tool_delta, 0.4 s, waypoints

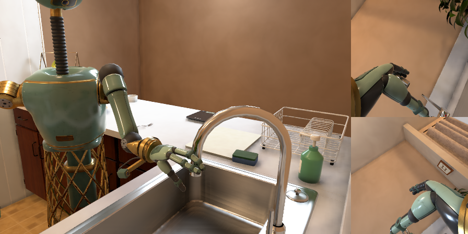R -458 34 629, 94 -18 30, 21 -40 -89, 81, tips 13 -10 103, 18 89 104, 3 90 105. L 34 295 532, 71 58 -40, -30 77 57, 81, tips 13 10 103, 17 -90 104, 4 -90 105. Camera 1405, 0 28 96, 100 -1 0

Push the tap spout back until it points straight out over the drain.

R500500501500500500500 L450531484503508497500t500500500m500500500
